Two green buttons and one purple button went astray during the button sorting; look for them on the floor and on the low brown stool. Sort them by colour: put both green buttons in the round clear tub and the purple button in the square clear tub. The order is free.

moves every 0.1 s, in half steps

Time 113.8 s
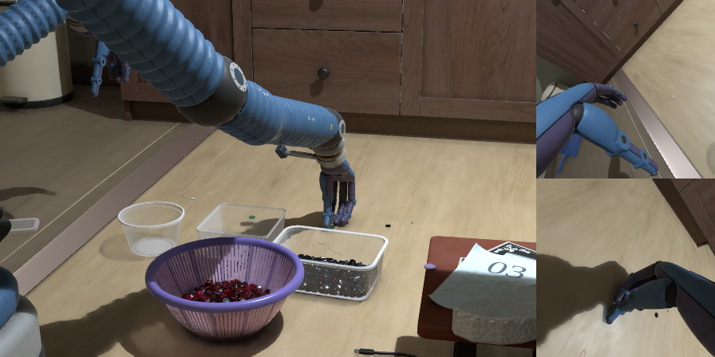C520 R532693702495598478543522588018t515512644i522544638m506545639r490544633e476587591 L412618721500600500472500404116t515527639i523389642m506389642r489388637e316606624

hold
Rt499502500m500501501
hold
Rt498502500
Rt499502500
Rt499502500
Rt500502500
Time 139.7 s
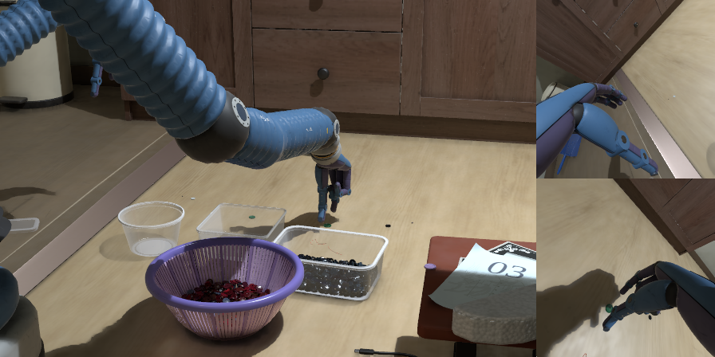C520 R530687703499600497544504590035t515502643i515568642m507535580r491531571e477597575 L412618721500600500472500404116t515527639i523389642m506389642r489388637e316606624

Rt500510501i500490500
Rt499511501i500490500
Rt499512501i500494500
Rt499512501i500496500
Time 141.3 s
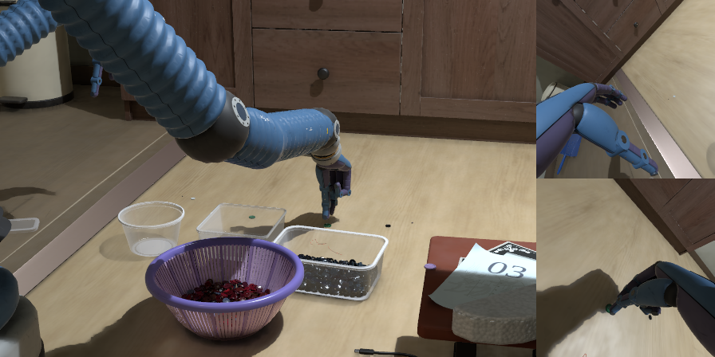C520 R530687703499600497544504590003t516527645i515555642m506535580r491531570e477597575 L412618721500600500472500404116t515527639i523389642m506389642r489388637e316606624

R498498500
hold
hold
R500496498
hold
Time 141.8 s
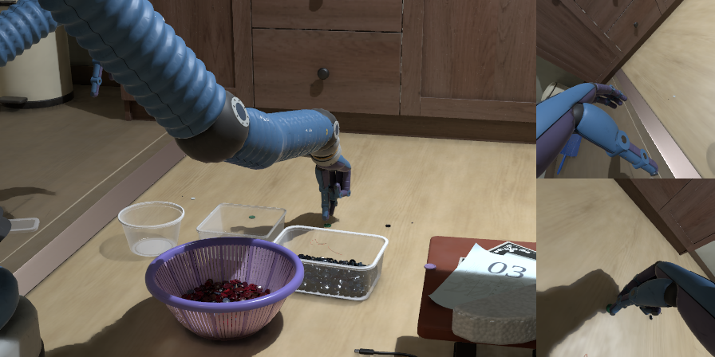C520 R530688703499600497544504590004t516527645i515556642m506535580r491531570e477597575 L412618721500600500472500404116t515527639i523389642m506389642r489388637e316606624

R500496500
R500496500
hold
R500498498
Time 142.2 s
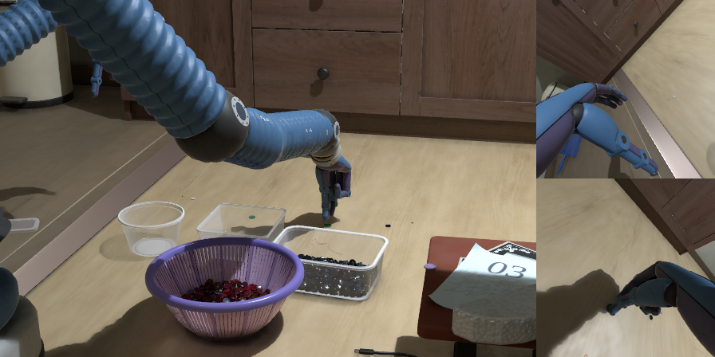C520 R530688703499600497544504590004t516527645i515556642m506535580r491531570e477597575 L412618721500600500472500404116t515527639i523389642m506389642r489388637e316606624

hold
hold
R498496500
hold
hold
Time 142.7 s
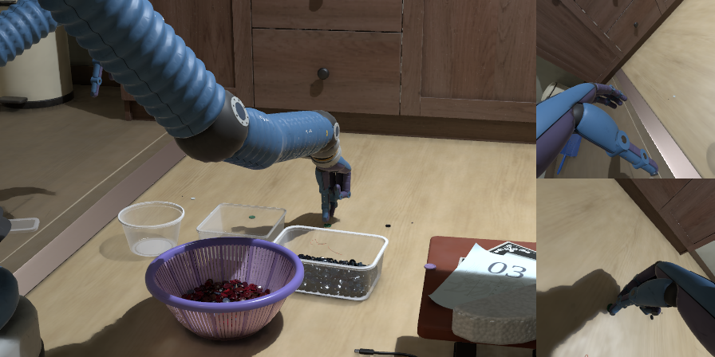C520 R530689703499600497544504590004t516527645i515556642m506535580r491531570e476597576 L412618721500600500472500404116t515527639i523389642m506389642r489388637e316606624

R500496498
hold
hold
R500496500
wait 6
R498492500
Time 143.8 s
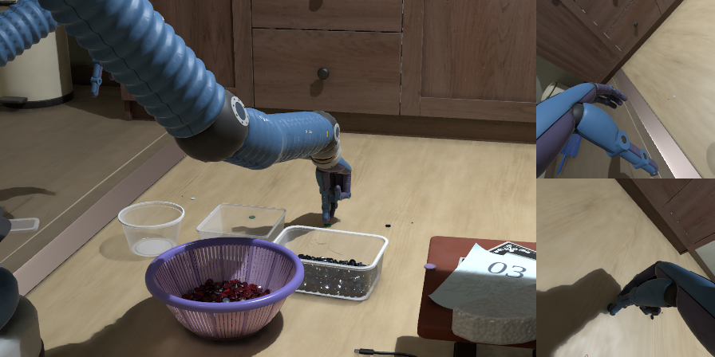C520 R530689703499600497544504590004t516527645i515556642m506535580r491531570e476597576 L412618721500600500472500404116t515527639i523389642m506389642r489388637e316606624

hold
R500494498
hold
hold
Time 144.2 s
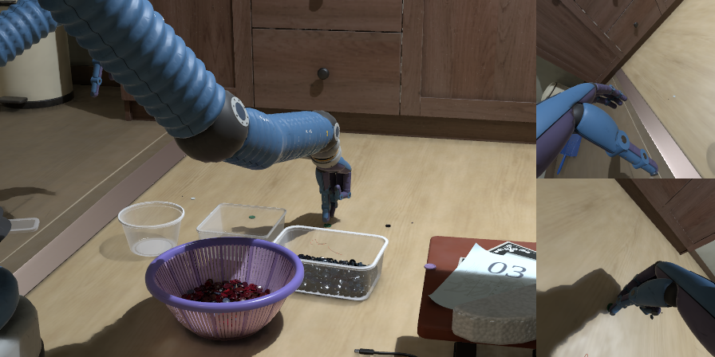C520 R530689703499600497544504590004t516527645i515556642m506535580r491531570e477597575 L412618721500600500472500404116t515527639i523389642m506389642r489388637e316606624

R502500502496500501500
R505504503493500505500
R504504503493500505500
R502502500493500503500
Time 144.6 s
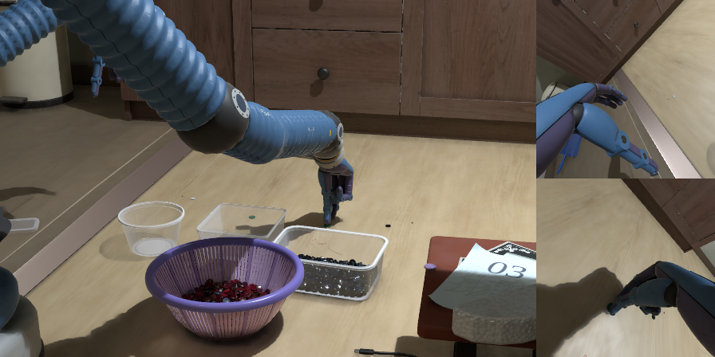C520 R531690703496600493544508589004t516527645i515556642m506535580r491531570e477594580 L412618721500600500472500404116t515527639i523389642m506389642r489388637e316606624

R498502500
R500498502
hold
hold
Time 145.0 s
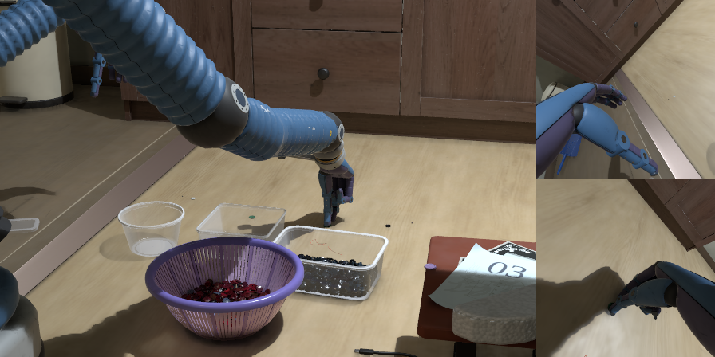C520 R531691704496599491544510589004t516527645i515556642m506535580r491531570e476593582 L412618721500600500472500404116t515527639i523389642m506389642r489388637e316606624

hold
hold
Rt498501499
hold
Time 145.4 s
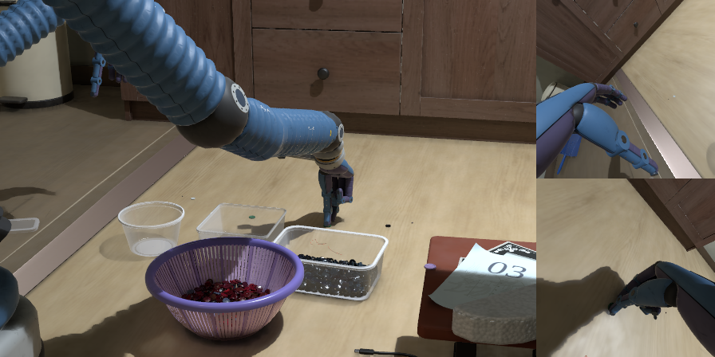C520 R531691704496599491544510589004t516526644i515556642m506535580r491531570e476593582 L412618721500600500472500404116t515527639i523389642m506389642r489388637e316606624

hold
hold
hold
hold
R498496500
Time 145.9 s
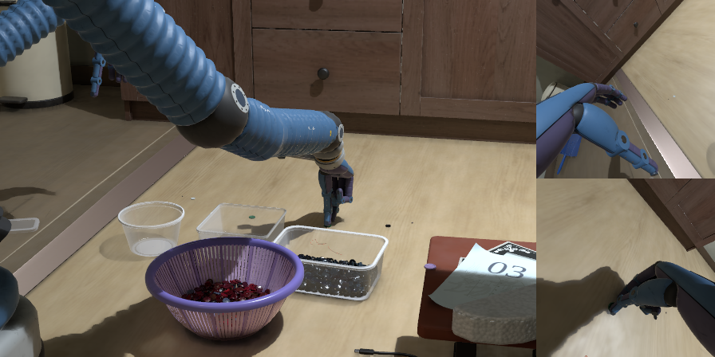C520 R531691704496599491544510589003t515527644i515556642m506536580r491531570e476593582 L412618721500600500472500404116t515527639i523389642m506389642r489388637e316606624

R496496499
Rt498499500
R498498500
R498498498
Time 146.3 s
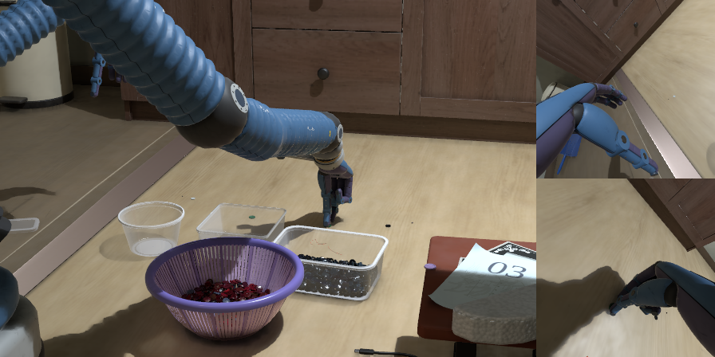C520 R530692704496599491544510589004t515526644i515556642m506535580r491531570e476593582 L412618721500600500472500404116t515527639i523389642m506389642r489388637e316606624

hold
R497498493
hold
R497498495
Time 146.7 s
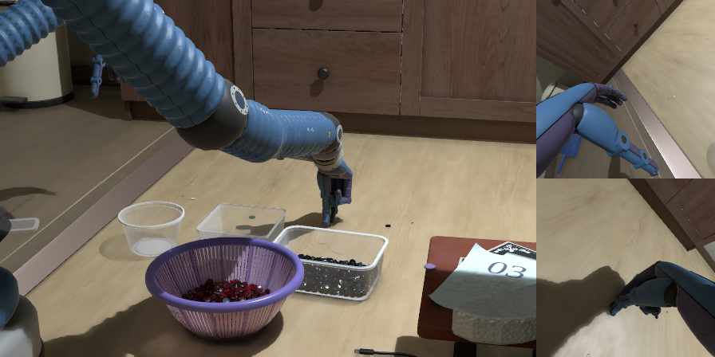C520 R530692703496599491544510589004t515526644i515556642m506535580r491531570e476594581 L412618721500600500472500404116t515527639i523389642m506389642r489388637e316606624

R499498496t498501499
R499498496
R497498495
R497498495
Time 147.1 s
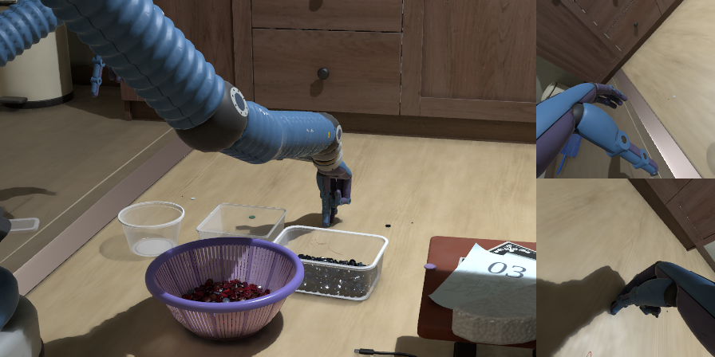C520 R530692703496599491544510589003t515528644i515556642m506536580r491531570e476595580 L412618721500600500472500404116t515527639i523389642m506389642r489388637e316606624

R497498493
R497498493t498499500
Rt499499500
R499498496t500499500
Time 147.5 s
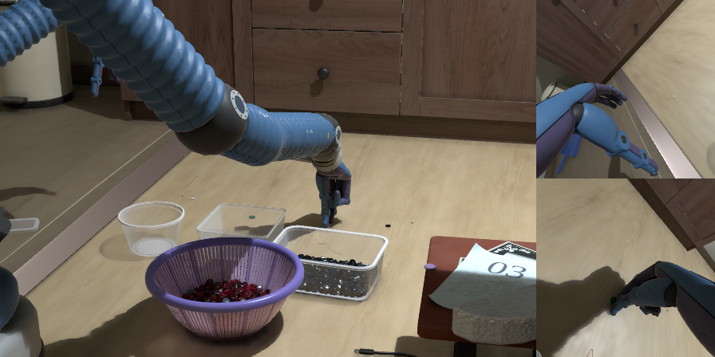C520 R529692702496600491544510589004t515527644i515556642m506535580r491531570e476595579 L412618721500600500472500404116t515527639i523389642m506389642r489388637e316606624

hold
hold
hold
R498492498
R498488500502500498500
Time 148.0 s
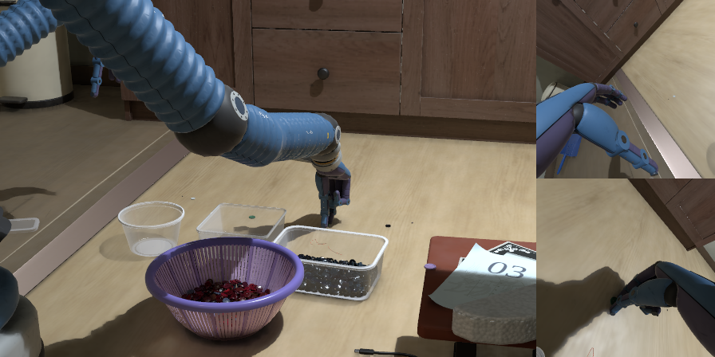C520 R529692701496600491544510589004t516527644i515556642m506535580r491531570e476596579 L412618721500600500472499404116t515527639i523389642m506389642r489388637e316606624

R500486508507500497500
R499488516507500497500
R500492512505500497500
R499498506
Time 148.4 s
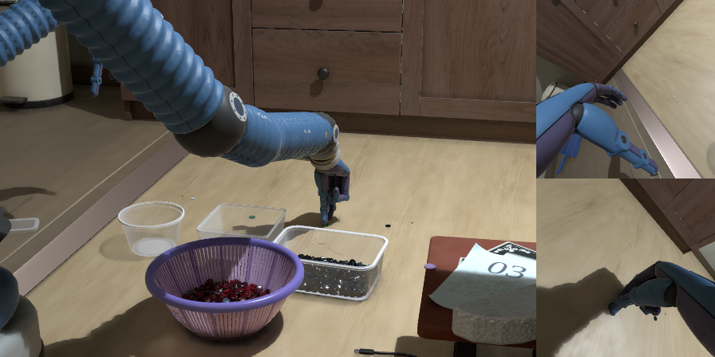C520 R529691704498600495544506590004t516527644i515556642m506535580r491531570e476596579 L412618721500600500472500404116t515527639i523389642m506389642r489388637e316606624

R500500500
R500500500
hold
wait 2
Rt498501500
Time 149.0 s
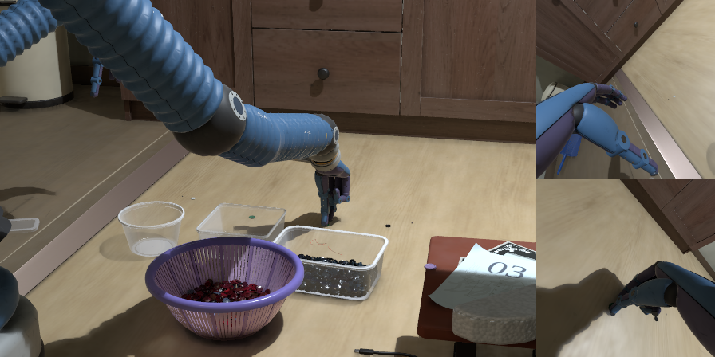C520 R529691704498600495544505590004t516526644i515556642m506535580r491531570e475596579 L412618721500600500472500404116t515527639i523389642m506389642r489388637e316606624

R496496497
hold
R497498495
hold
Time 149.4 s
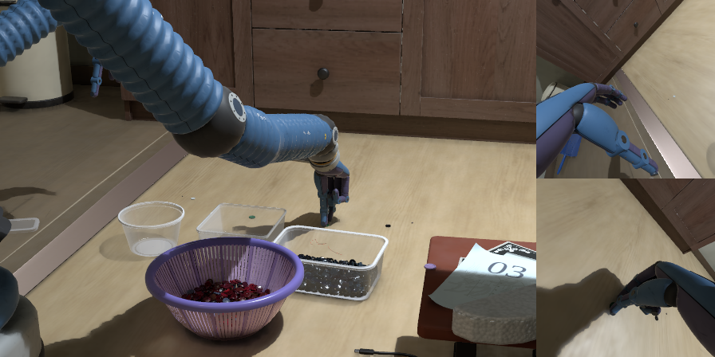C520 R529692704498600495544505590004t515527644i515556642m506535580r491531570e475596579 L412618721500600500472500404116t515527639i523389642m506389642r489388637e316606624

hold
hold
Rt498500500
R499496496
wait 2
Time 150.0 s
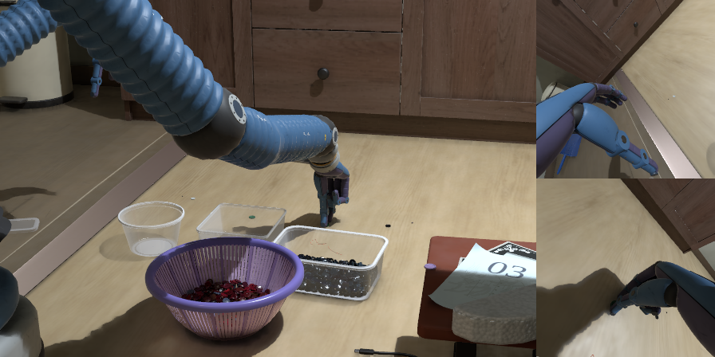C520 R529692703498600495544506590004t515527644i515556642m506535580r491531570e475597578 L412618721500600500472499404116t515527639i523389642m506389642r489388637e316606624

Rt498501499
Rt499500500
hold
hold
R498492500t499502500i500498500
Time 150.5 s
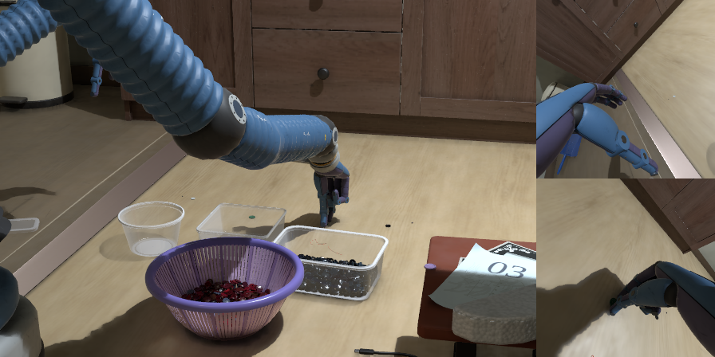C520 R529692703498600495544505590004t515527645i515556642m506535581r491531570e475597578 L412618721500600500472500404116t515527639i523389642m506389642r489388637e316606624

R498488500t500510500i501491497m500499498r500501499
R499488506t499502500i500499500m500499500r500500501
R498492510t500507500i501494498m500499499r500500499
R498494510502500500500t499498499i500504501m500499501r500500501
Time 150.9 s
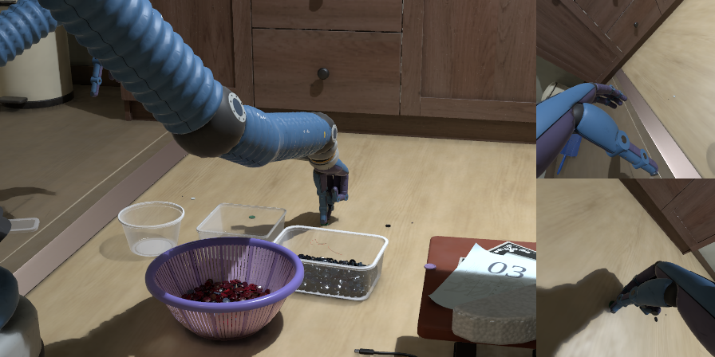C520 R529691705498600495544505590000t516531645i516550641m506535580r491531570e475596579 L412618721500600500472500404116t515527639i523389642m506389642r489388637e316606624

R499496504t499498499i499503501
hold
R498496500
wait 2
R500498500
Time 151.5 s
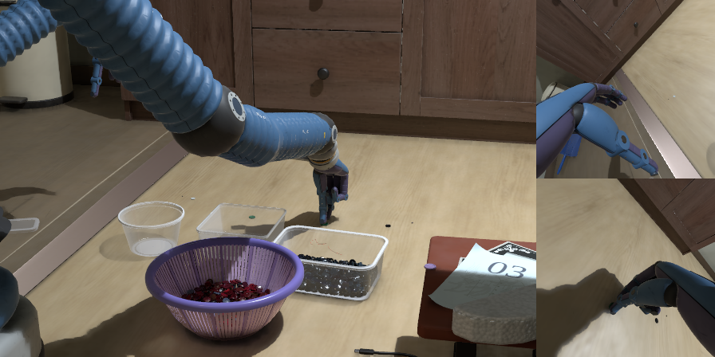C520 R529691705498600496544505590001t516528644i515554642m506535580r491532571e475596579 L412618721500600500472500404116t515527639i523389642m506389642r489388637e316606624

R500500500
R500500500
R500502498
R498500498
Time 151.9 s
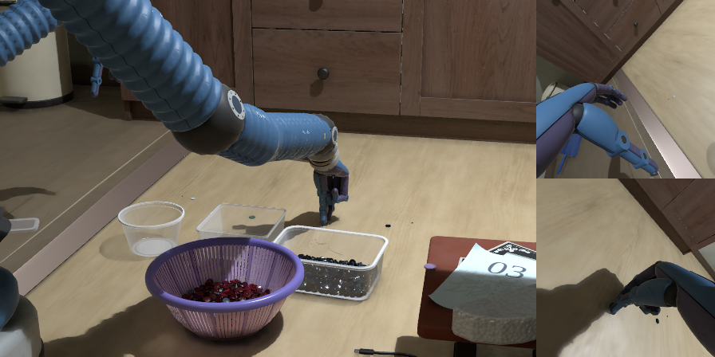C520 R529692706498600496544505590002t516528644i515554642m506535580r491532571e475595580 L412618721500600500472500404116t515527639i523389642m506389642r489388637e316606624

R497500495t498501500
R495500493
hold
R497500493
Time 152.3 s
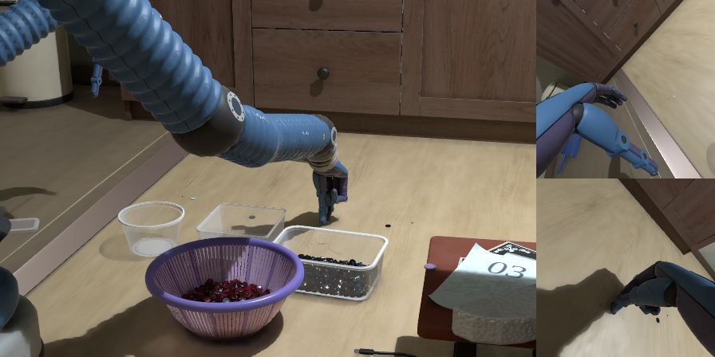C520 R528692705498600496544505590001t515529644i515554642m506535580r491532571e475596579 L412618721500600500472500404116t515527639i523389642m506389642r489388637e316606624

R497500493
R497500493t498500500
R497498493
R497496493
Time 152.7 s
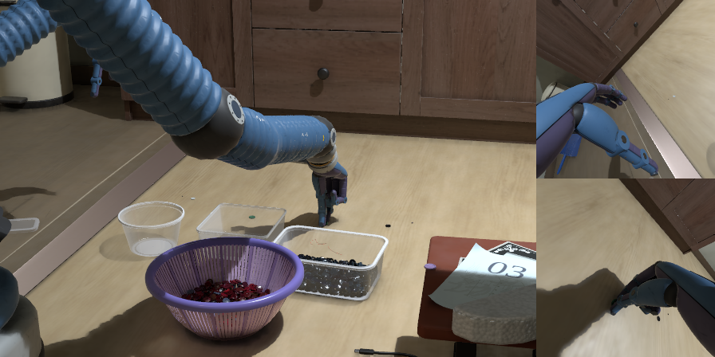C520 R528692704498600496544505590002t515528644i515554642m506535580r491532571e475597578 L412618721500600500472500404116t515527639i523389642m506389642r489388637e316606624

hold
hold
R498496498
hold
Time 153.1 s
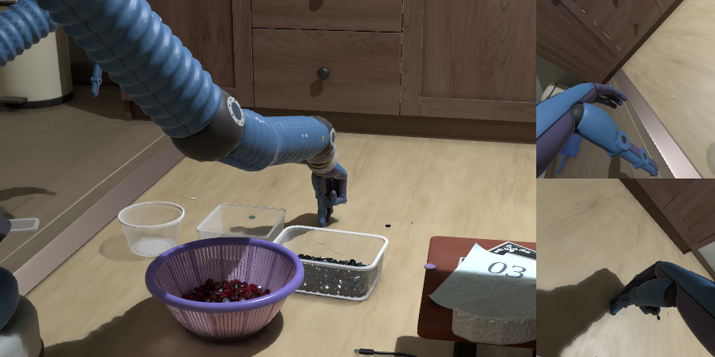C520 R528692703498600496544505590002t515528644i515554642m506535581r491532571e475597577 L412618721500600500472500404116t515527639i523389642m506389642r489388637e316606624

R498496498t498502499
hold
Rt499502499
Rt499500500
R500492500t500499500
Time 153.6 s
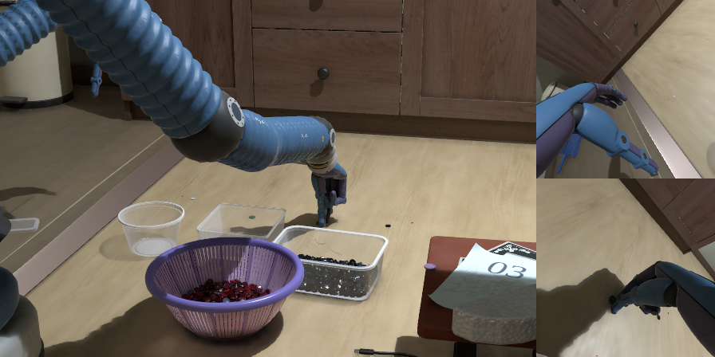C520 R527692703498600496544505590000t515530644i515554642m506535580r491532571e475597577 L412618721500600500472500404116t515527639i523389642m506389642r489388637e316606624

R500486500
R497482505
R494484511
R493488515
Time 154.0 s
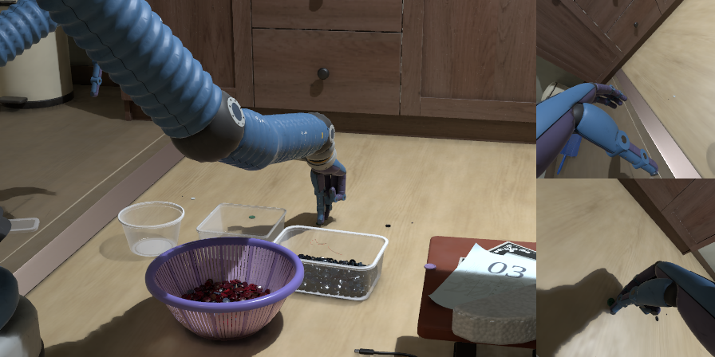C520 R527690704498600496544505590002t516528644i515554642m506535581r491532571e475597577 L412618721500600500472500404116t515527639i523389642m506389642r489388637e316606624

R493494513
R494494509
hold
hold
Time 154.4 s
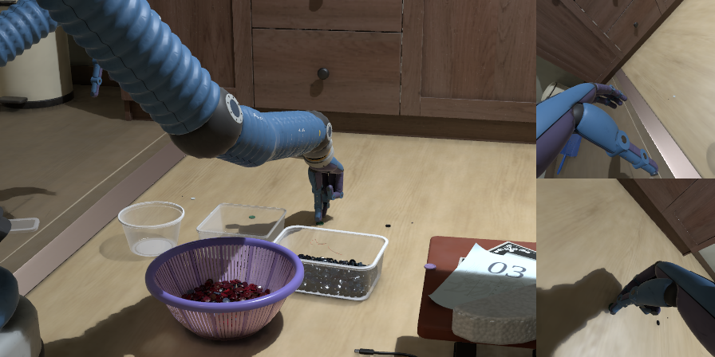C520 R526690706498600496544505590002t516528644i515554642m506535581r491532571e474597579 L412618721500600500472500404116t515527639i523389642m506389642r489388637e316606624

hold
R500496498t499500500i502500500m499494500
Ri503500500m498500508
Ri503500500m499503510
Ri503500500m500504511
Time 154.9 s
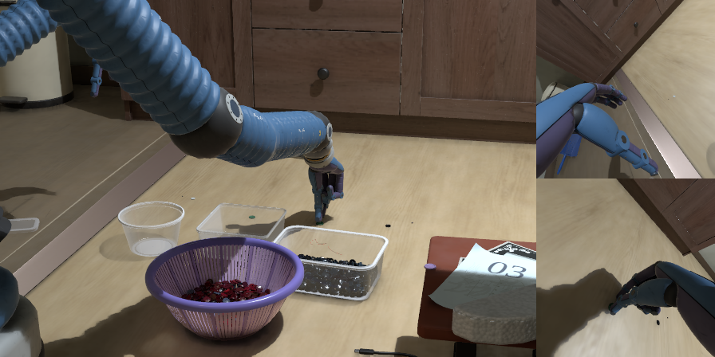C520 R526690706498600496544505590001t515528644i518554642m504533585r491532571e474597579 L412618721500600500472500404116t515527639i523389642m506389642r489388637e316606624

Ri503500500m500505510
Ri504500500m500505510
Rm500504509
Rm500502507
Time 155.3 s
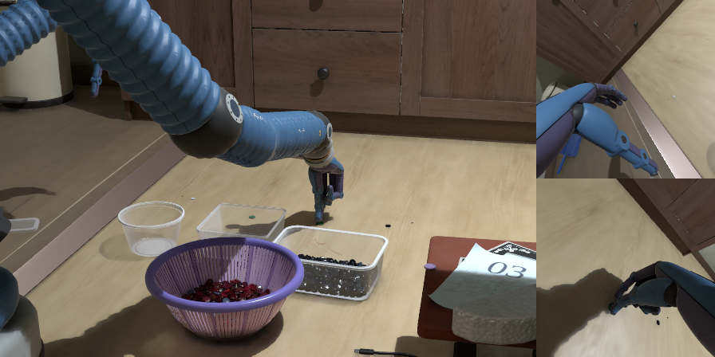C520 R526690706498600496544505590004t515528644i523554642m505540601r491532571e474597579 L412618721500600500472500404116t515527639i523389642m506389642r489388637e316606624

Rm500501506
Rm500500506
Rm500500506
Rm500500506
